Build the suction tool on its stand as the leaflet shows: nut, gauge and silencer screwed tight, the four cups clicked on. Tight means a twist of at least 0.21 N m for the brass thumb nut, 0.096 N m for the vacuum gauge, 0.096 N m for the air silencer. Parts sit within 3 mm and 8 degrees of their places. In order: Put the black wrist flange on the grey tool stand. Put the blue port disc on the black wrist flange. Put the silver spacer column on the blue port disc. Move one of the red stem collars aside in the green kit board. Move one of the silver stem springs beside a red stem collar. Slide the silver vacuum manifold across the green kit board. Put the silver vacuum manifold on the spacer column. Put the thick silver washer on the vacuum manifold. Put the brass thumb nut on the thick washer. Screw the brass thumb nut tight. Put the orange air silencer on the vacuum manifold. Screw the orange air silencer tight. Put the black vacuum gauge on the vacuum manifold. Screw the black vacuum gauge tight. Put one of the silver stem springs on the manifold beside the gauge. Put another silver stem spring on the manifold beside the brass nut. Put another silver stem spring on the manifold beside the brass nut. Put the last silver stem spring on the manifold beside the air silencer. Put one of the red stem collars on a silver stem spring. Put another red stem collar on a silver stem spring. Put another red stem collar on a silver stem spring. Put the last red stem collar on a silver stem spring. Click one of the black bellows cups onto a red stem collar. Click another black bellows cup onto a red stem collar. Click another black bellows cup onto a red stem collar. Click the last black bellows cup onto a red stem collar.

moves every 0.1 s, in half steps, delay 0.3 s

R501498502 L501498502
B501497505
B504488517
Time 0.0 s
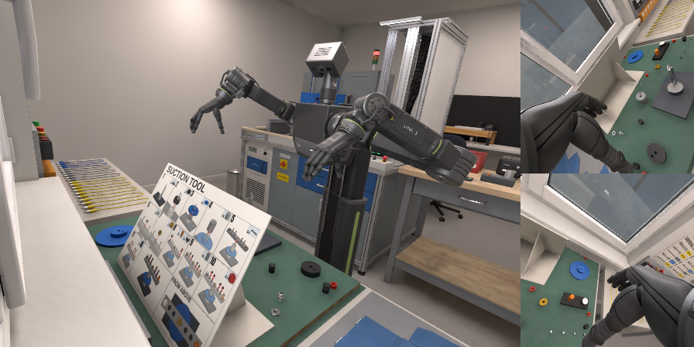C516 R456530486501600500405500467081t513490603i518589604m503589605r489590602l476588586e477487570 L543544418500600500595500533081t513510603i518411604m503410605r489410602l476412586e632533430

B509476533
R497500510 B513466548
B517458560
B519452568
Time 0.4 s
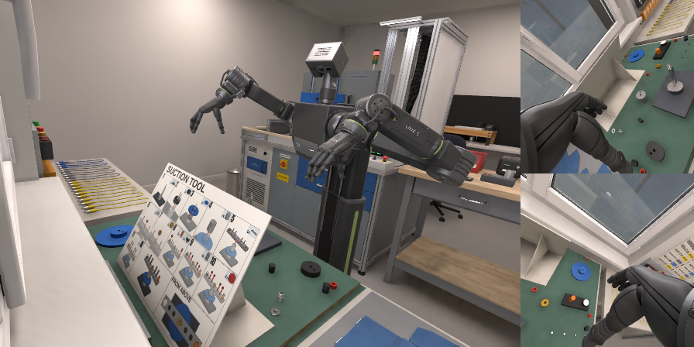C516 R456530483500600500407500464081t513490603i518589604m503589605r489590602l476588586e476487570 L546544418499600501593500536081t513510603i518411604m503410605r489410602l476412586e633533433

B521450572
B520451571
B518456564
B515463553
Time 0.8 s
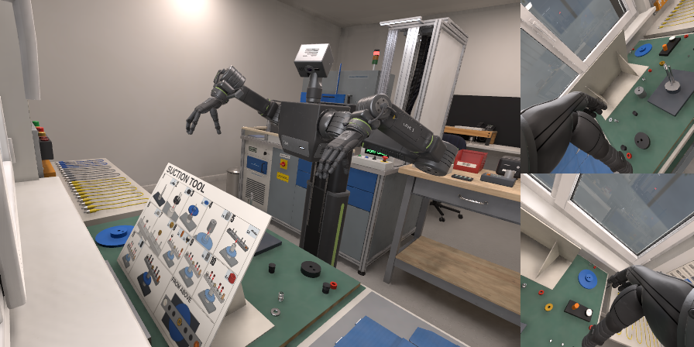C516 R454530478501600500414501448081t513490603i518589604m503589605r489590602l476588586e460487566 L554544430500600500586500551081t513510603i518411604m503410605r489410602l476412586e638533456

B511472539
B506483523
hold
hold
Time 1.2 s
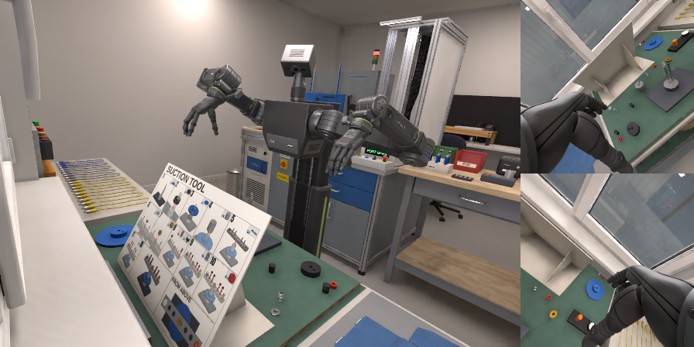C516 R454530471501600500425501434081t513490603i518589604m503589605r489590602l476588586e445487557 L560544440500600500575500566081t513510603i518411604m503410605r489410602l476412586e639533483

hold
hold
hold
hold
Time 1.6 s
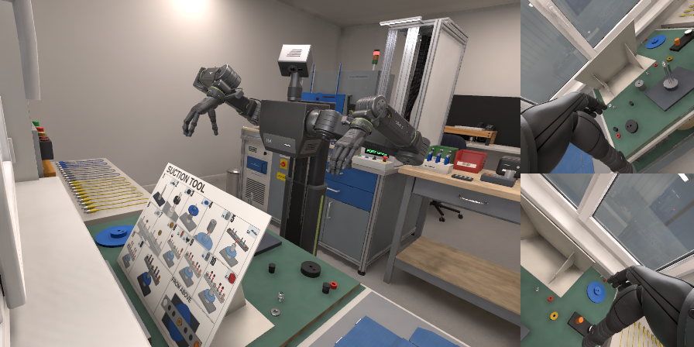C516 R454530470501600500426500432081t513490603i518589604m503589605r489590602l476588586e441487555 L561544442500600500574500568081t513510603i518411604m503410605r489410602l476412586e638533489

hold
hold
hold
hold
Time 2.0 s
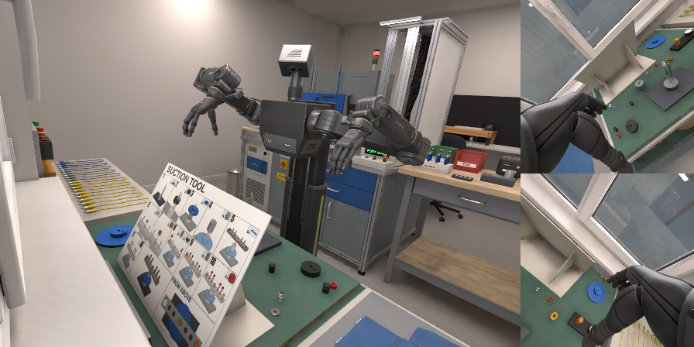C516 R454530470501600500426501432081t513490603i518589604m503589605r489590602l476588586e441487556 L561544442500600500574500567081t513510603i518411604m503410605r489410602l476412586e638533489

hold
hold
Li499500500m500504500r500501500
Li498500500m500524497r500515501l500505502
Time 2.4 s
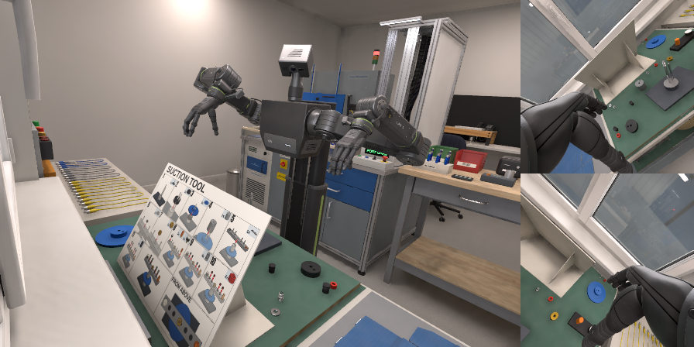C516 R455530470501600500426500433081t513490603i518589604m503589605r489590602l476588586e441487556 L562544442500600500574500567081t513510603i518411604m503410605r489410602l476412586e638533489

Li496500500m501545480r500540492l502528506
Li496500500m501545466r502553468l506550491
Lm501528462r502539454l506548467
Ll502527462
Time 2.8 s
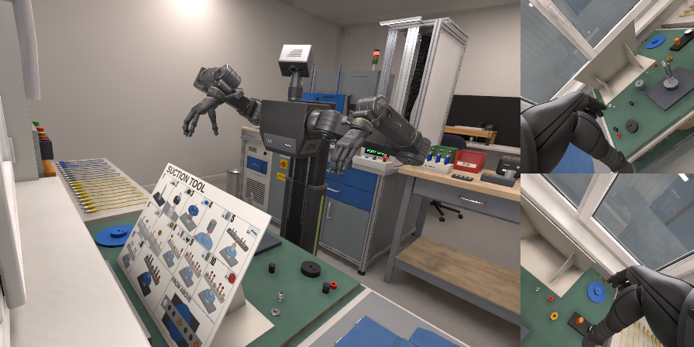C516 R455530470501600500426500433081t513490603i518589604m503589605r489590602l476588586e441487556 L562544442500600500574500567081t513510603i517411604m503418605r489414603l476413586e638533489

Ll501506474
Lm501501497l501499490
L500502500499500502500t500498501i500502501r500500498l501499496
L503526482501494511500t500495501i500505501m500500499e502520515
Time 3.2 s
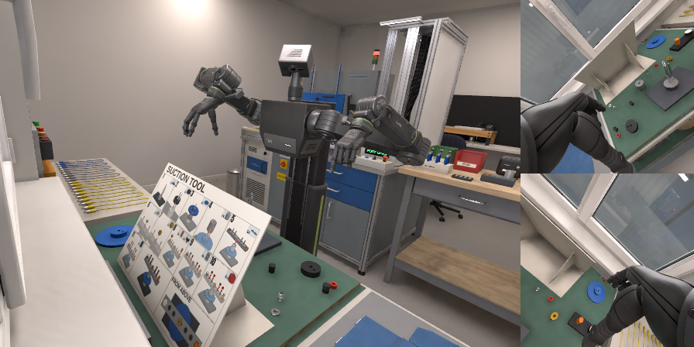C516 R455530470501600500426500432081t513490603i518589604m503589605r489590602l476588586e441487556 L562544442500600500574500567060t513511603i513412604m505463564r491466558l481468557e638533489

L505556460504486524500e499548527
L506580441505480535500t500495501i500505500l500500499e492576535
L505592431506478539500e485590533
L502596426505478541500e474594526
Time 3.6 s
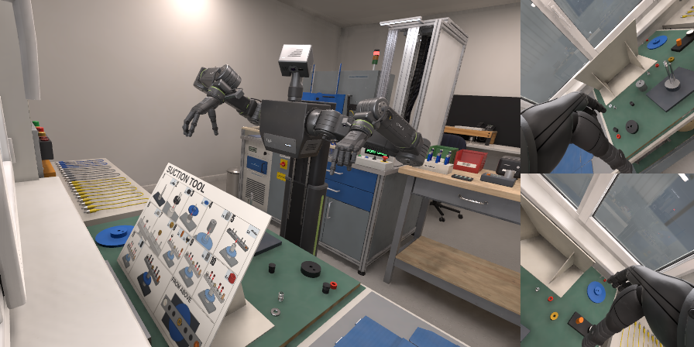C516 R455530470501600500426500433081t513490603i518589604m503589605r489590602l476588586e441487556 L562545441498600500573501568058t513509604i513415605m505464563r491466556l482467551e638534489

L496598424505476541500
L482592422509470536500t500498500
L465584422511466528500t500499500i500503501
L444566424516460519500t500493501i500510501m500500498r500500498l500500499
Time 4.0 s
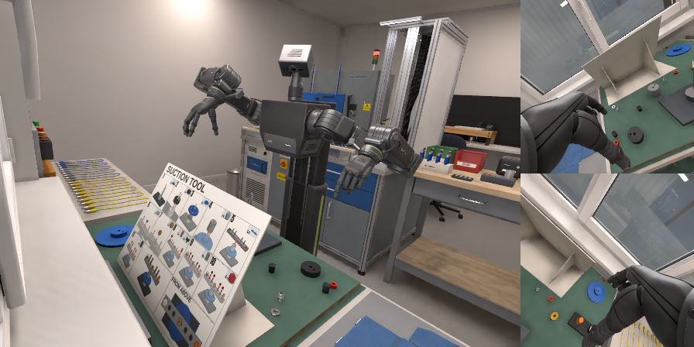C516 R455530470501600500426500432081t513490603i518589604m503589605r489590602l476588586e441487556 L562559430478598503564512576050t513504605i513420605m505463562r491466555l482467550e636546494

L426546430518458509500t500500499i500499500m501500500r501500500l501500500
L415528439521458500500m500500501
L414518449520458495500m500500501r500500501l500500501
L425516465519456493500
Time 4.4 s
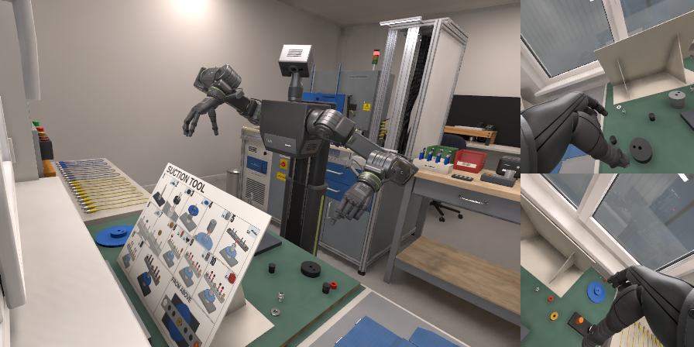C516 R455530470501600500426500433081t513490603i518589604m503589605r489590602l476588586e441487556 L555574416460592505544515588043t513500605i513425606m505463561r491466555l482467549e632553491

L442518478514454494500
L467526493510452494500
L486532505507452498500e480490474
L505538518504452499500e492500492
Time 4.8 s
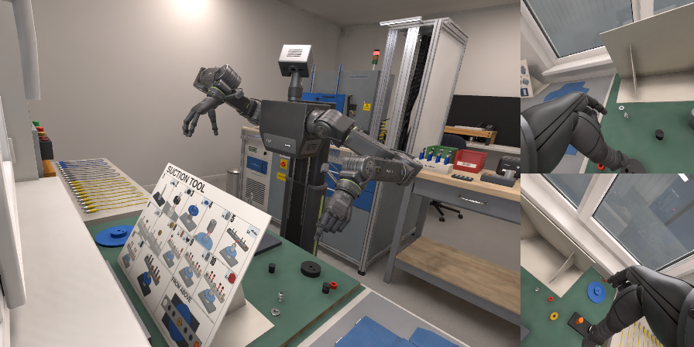C516 R455530469501600500426500433081t513490603i518589604m503589605r489590602l476588586e441487556 L541578408461592507523502597048t513502604i513419605m505463562r492466555l482467550e625548475

L517542530502452501500e500514508
L525546538498452501500e504530522
L530548543496452501500
L535550547496452501500
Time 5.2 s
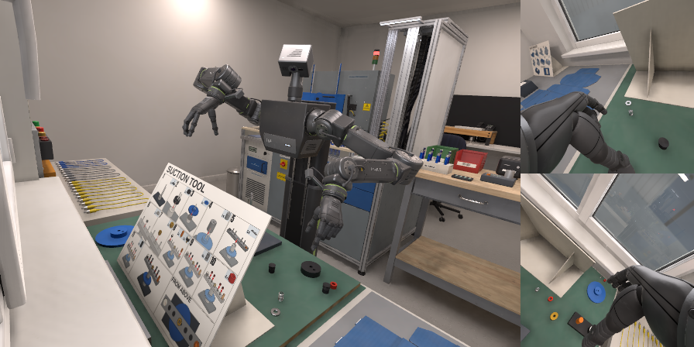C516 R455530470501600500426500433081t513490603i518589604m503589605r489590602l476588586e441487556 L538583408462592502499498600048t513502604i513419605m505463562r492466555l482467550e621545469

L535548545496452501500e502538530
L531544540498458501500e502520517
L523540529498466501500e498510506
L511536520
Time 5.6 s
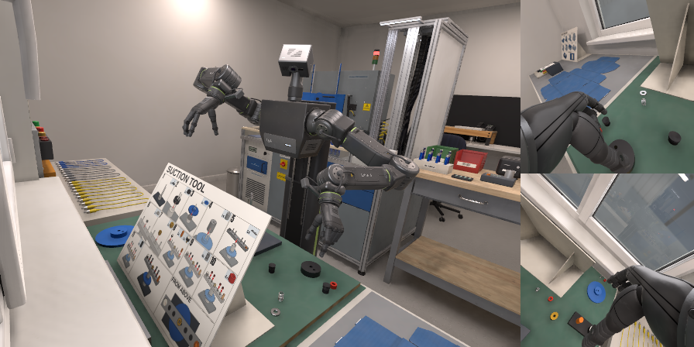C516 R455530470501600500426501433081t513490603i518589604m503589605r489590602l476588586e441487556 L544592414462592488469499595048t513502604i513419605m505463562r492466555l482467550e622551473

L502532509500488500500
L497520503500496500500
L498510501
hold
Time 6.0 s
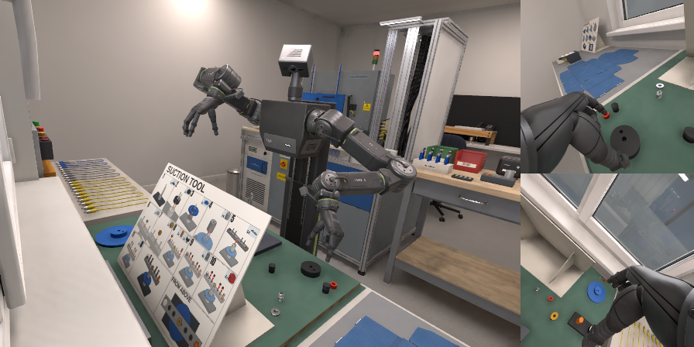C516 R455530470501600500426501433081t513490603i518589604m503589605r489590602l476588586e441487556 L547598418464591481453500588048t513502604i513419605m505463562r492466555l482467550e622554476

hold
hold
hold
hold
L501496504
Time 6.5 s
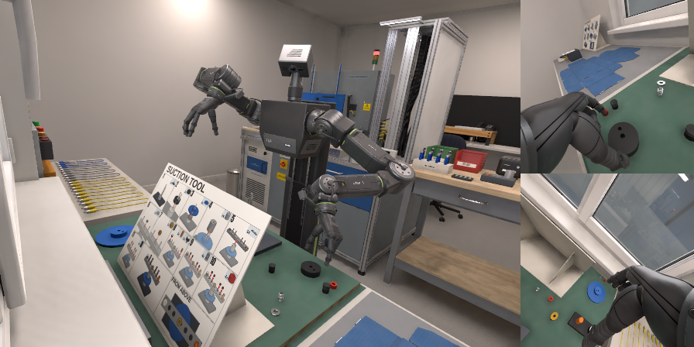C516 R455530470501600500426500433081t513490603i518589604m503589605r489590602l476588586e441487556 L547601418465591480451500587048t513502604i513419605m505463562r492466555l482467550e621556476

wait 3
L494514498
L487530494
L483542493
L483542495
L488534499e482518497
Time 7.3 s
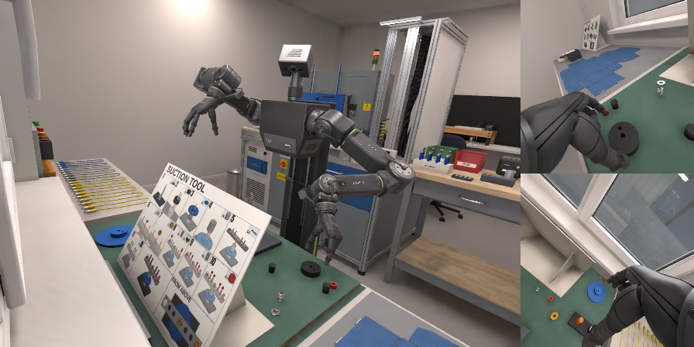C516 R455530470501600500426500432081t513490603i518589604m503589605r489590602l476588586e441487556 L547602418465591480451500587048t513502604i513419605m505463562r492466555l482467550e621556476

L494524500
L498516501
L499512502
hold
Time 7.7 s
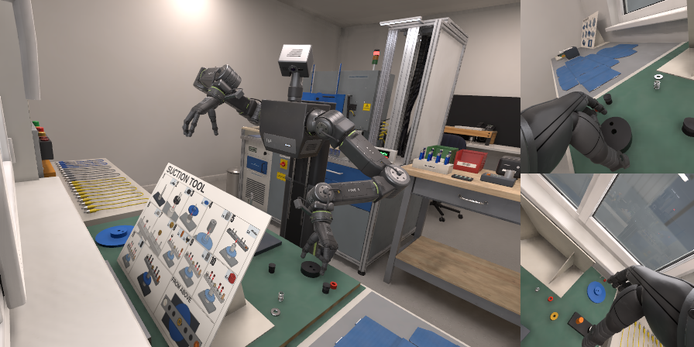C516 R455530470501600500426500433081t513490603i518589604m503589605r489590602l476588586e441487556 L544609417465591480451500587048t513502604i513419605m505463562r492466555l482467550e618560476

hold
hold
hold
Lt500493500i500506500
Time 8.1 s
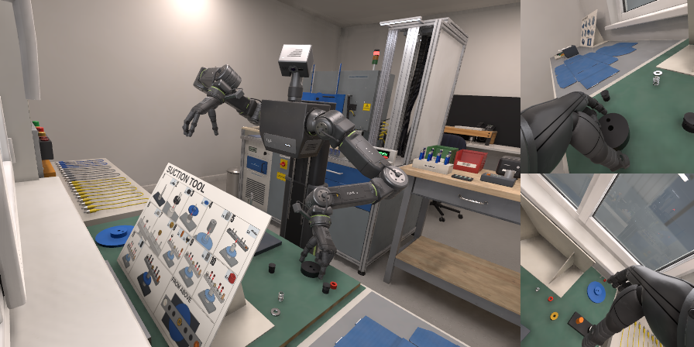C516 R455530470501600500426500432081t513490603i518589604m503589605r489590602l476588586e441487556 L544611417465591480451500587048t513502604i513419605m505463562r492466555l482467550e617561476

Lt500487500i500512500
Lt500486500i500512500
Lt500496500i500503500
Lt501484499i501516499m500500498r500500499l501500498
Lt502469494i503531494m500500497r500500497
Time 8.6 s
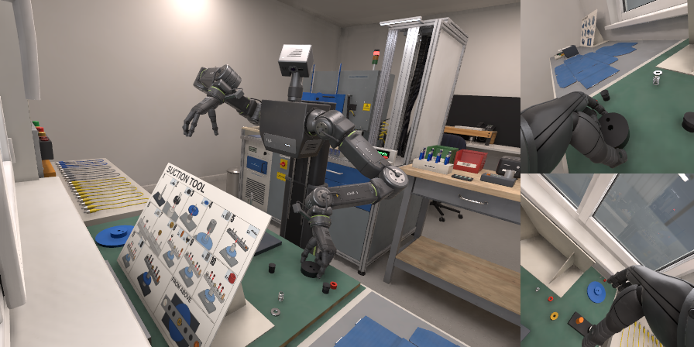C516 R455530470501600500426500433081t513490603i518589604m503589605r489590602l476588586e441487556 L544611417465591480451500587036t513494604i513427605m505463562r492466555l482467550e617561476

Lt503459488i504540488
Lm500500497l501500498
Lt504458486i504542485r500500498
Lm500500497r500500498l500500498
Li504541486r500500498l500500498
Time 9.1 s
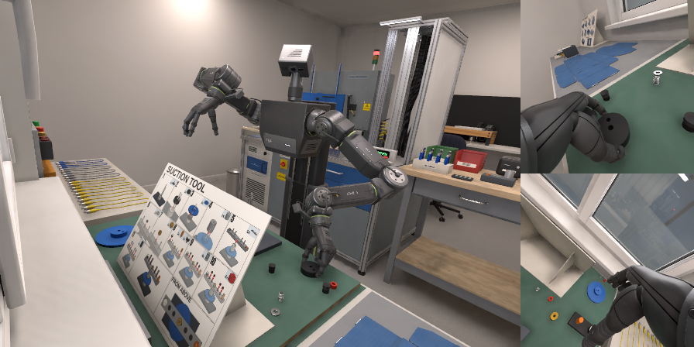C516 R455530470501600500426500433081t513490603i518589604m503589605r489590602l476588586e441487556 L544611417465591480451500587032t512491604i514429606m505463560r492466553l482467548e617561476

L501500502t504463489i505538489m500500497r500500498l500500498
Lt503468492i505533492r500500498
Lt502473494i504528494m500500498r500500498l500500498
L499494502t501477496i503524496m500500498r500499498
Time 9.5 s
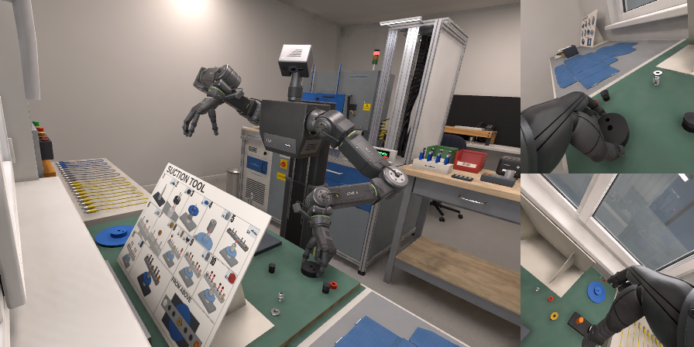C516 R455530470501600500426500433081t513490603i518589604m503589605r489590602l476588586e441487556 L544611417465591480451500587032t513490605i511429605m505463556r492467551l482467546e617561476

L499486502t501479496i501522496m500499498l500499499
L501478502i501522497l500499499
L507470506t501474495i502527495r500499499
L510466509t502467492i503533492l500499499
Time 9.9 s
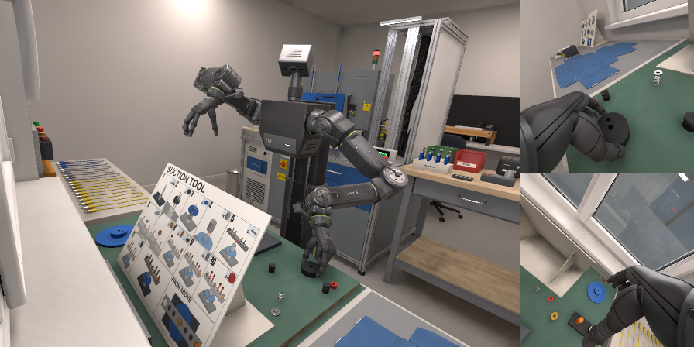C516 R455530470501600500426500432081t513490603i518589604m503589605r489590602l476588586e441487556 L544611417465591480451500587033t513491605i513429605m505463554r492466548l482467544e617561476

L512462510t503463490i504537490
L510470509t503462489i503538489r499499499
L507480506
Lt506461488i498538487
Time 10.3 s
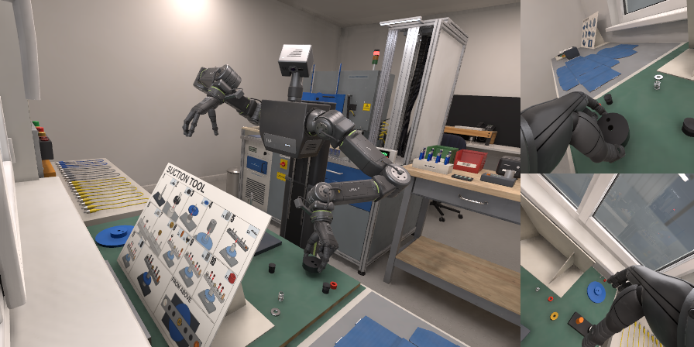C516 R455530470501600500426501432081t513490603i518589604m503589605r489590602l476588586e441487556 L545607417464591480451500587033t513491604i514429605m505462553r492465547l482465543e619559476

Lt508462489i499537488r500499500
Lt508464490i499536490
Lt508466491i499534491
L496494505500502500500t506469493i501530493
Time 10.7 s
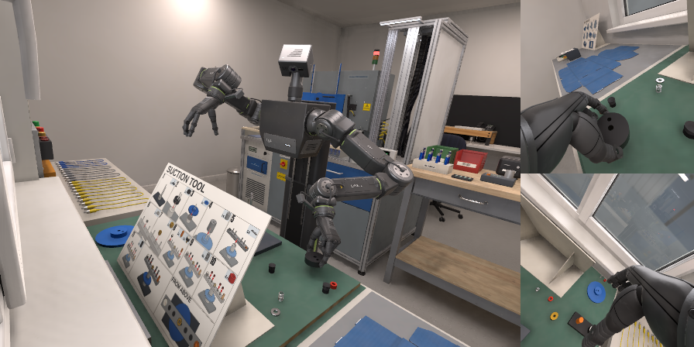C516 R455530470501600500426501433081t513490603i518589604m503589605r489590602l476588586e441487556 L546604418465591480451500587032t510491604i517430606m505462553r491464547l482465543e620557476

L488484513499514502500t501472494i504526495e507480491
L475470522501530502500t499474495i504524496
L467460530501542504500t498476496i504522497
L461454535503548505500t498477496
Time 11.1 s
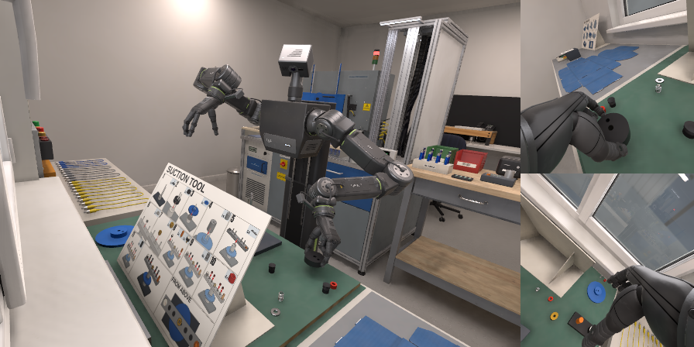C516 R455530470501600500426500432081t513490603i518589604m503589605r489590602l476588586e441487556 L546604418464591481452500588033t517491605i511430605m505462553r491464547l482465543e620557476

L461452535503550505500t499475495i503524496
L461452535503550505500t500470494i503529494
L459454534503552505500t502465491i504534491
L460456533503550505500t502463490i504536490e510460488
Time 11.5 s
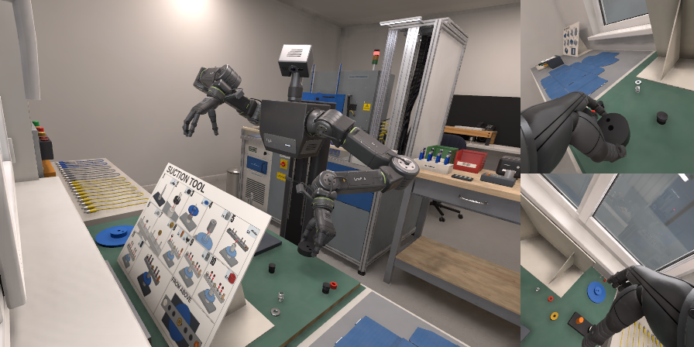C516 R455530470501600500426501432081t513490603i518589604m503589605r489590602l476588586e441487556 L540598423459591490473498596033t514492604i512429605m505462553r491464547l482465543e623551475

L460456533503550505500e506458485
L460456531503550505500
L462456531501552504500
L463456529501552502500t502466491i505533492
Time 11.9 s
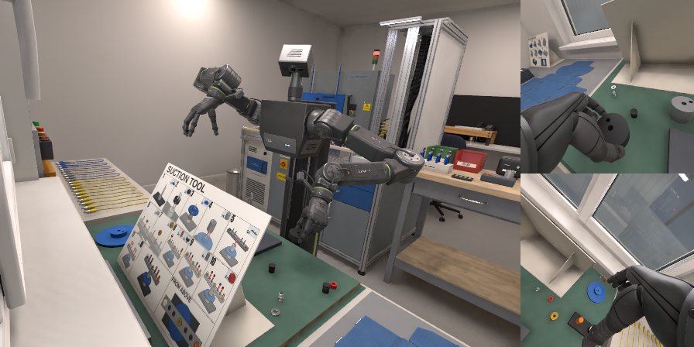C516 R455530470501600500426501433081t513490603i518589604m503589605r489590602l476588586e441487556 L534591428456590504501496600033t513491604i511430605m505462553r491464547l482465543e625545473

L465458528499550502500t502468492i505531493
L466460526499550502500t501470493i505529494
L466460524499550502500t501471494i505528494
L466460524499552502500t501472494
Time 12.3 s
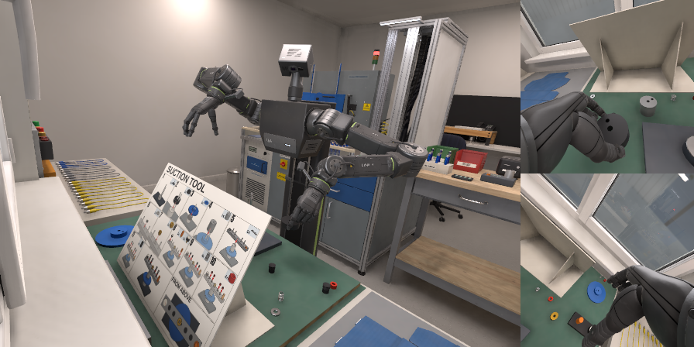C516 R455530470501600500426500432081t513490603i518589604m503589605r489590602l476588586e441487556 L527584433458589517530496595033t513491604i511430605m505462553r491464547l482465543e626538471

L467462522500550500500i503528494
L466462524500550500500t502471494
L469462523498550499500
L469462523498550499500t503470493i502530493
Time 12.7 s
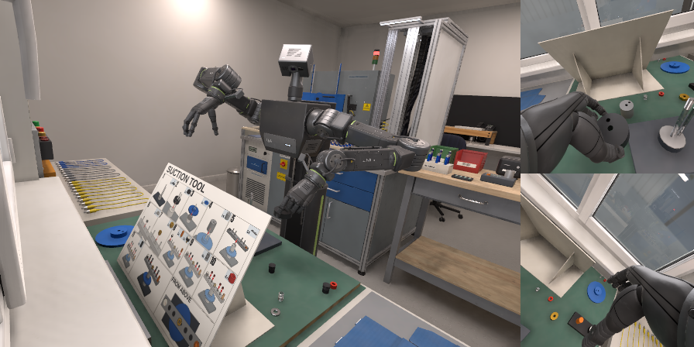C516 R455530470501600500426500433081t513490603i518589604m503589605r489590602l476588586e441487556 L523578437463589527553496585033t512491604i513429605m505462553r491464547l482465543e624533467

L471464523498550499500
L471466523498550499500
L471466523499552502500
L471466523499552502500
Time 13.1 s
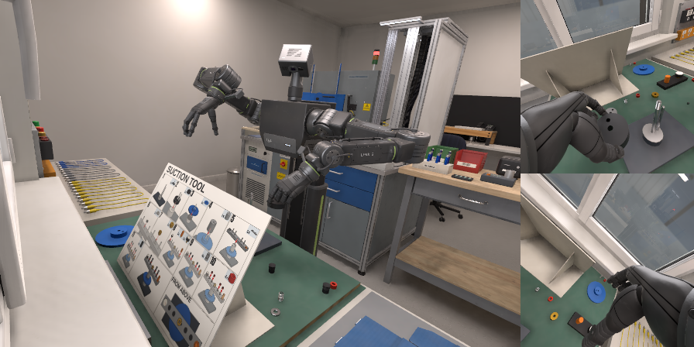C516 R455530470501600500426500433081t513490603i518589604m503589605r489590602l476588586e441487556 L517572441474589537577496564033t511491604i513429605m505462553r491464547l482465543e619526461

L471470523499550502500e448442469
L468474524498550499500t503471494i503529494e444448470
L468480524498550499500e440456471
L470484527498550499500
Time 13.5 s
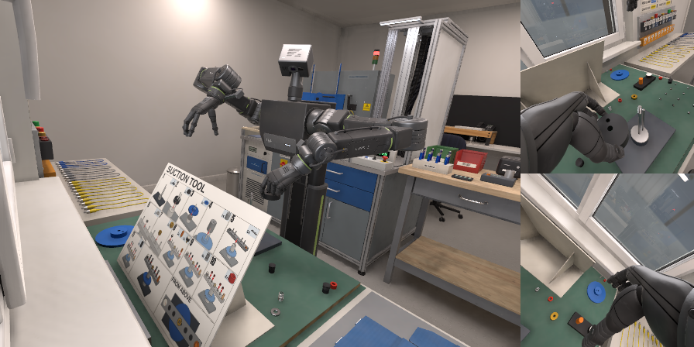C516 R455530470501600500426500433081t513490603i518589604m503589605r489590602l476588586e441487556 L513567444486589542592496539033t511491604i512429605m505462553r491464547l482465543e612516455

L470490525499550502500
L472494527499550502500
L472496527499552502500e427468478
L474498528499550502500
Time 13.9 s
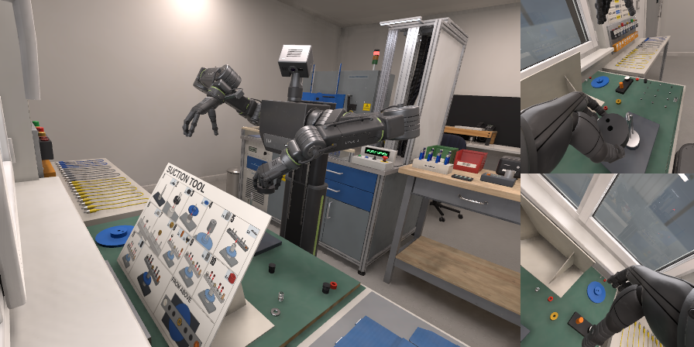C516 R455530470501600500426500433081t513490603i518589604m503589605r489590602l476588586e441487556 L508564448498590544599496512033t512491604i512429605m505462553r491464547l482465543e603508451

L474500526499550502500
L472502526499550502500
L474504526498550501500
L474504526498550501500
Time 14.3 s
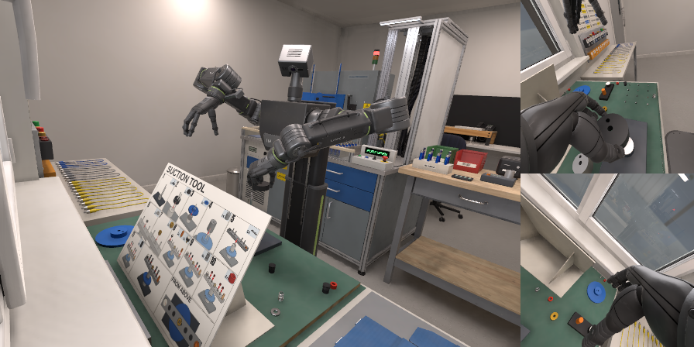C516 R455530470501600500426500433081t513490603i518589604m503589605r489590602l476588586e441487556 L504564452510590542598497483033t512491604i512429605m505462553r491464547l482465543e592503447

L476504527499548502500
L477506523499544502500
L483514518499532502500
L491520510498520499500e457498498
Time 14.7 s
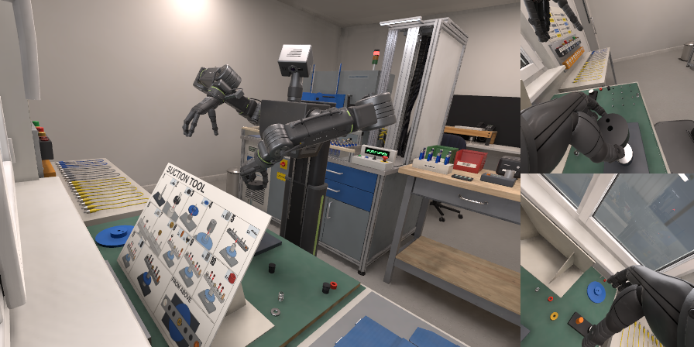C516 R455530470501600500426500433081t513490603i518589604m503589605r489590602l476588586e441487556 L500565455520590538591497459033t512491604i512429605m505462553r491464547l482465543e580502445

L496516505
hold
hold
hold
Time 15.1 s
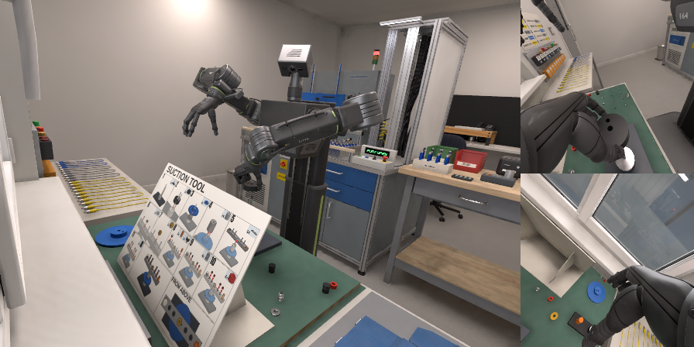C516 R455530470501600500426500433081t513490603i518589604m503589605r489590602l476588586e441487556 L497567457526591533581498441033t512491604i512429605m505462553r491464547l482465543e571503444

hold
hold
L499498504
L498500506
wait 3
L501500504503512503500e485500500
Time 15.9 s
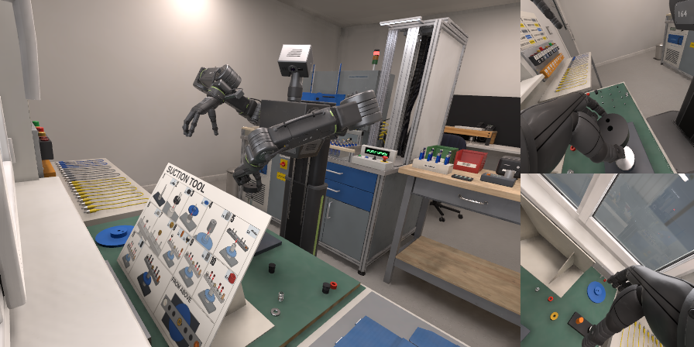C516 R455530470501600500426501433081t513490603i518589604m503589605r489590602l476588586e441487556 L497568457527591532580497440033t512491604i512429605m505462553r491464547l482465543e569502444

L503502505505520505500e473496501
L503504505503520503500
L503506505
L503506505
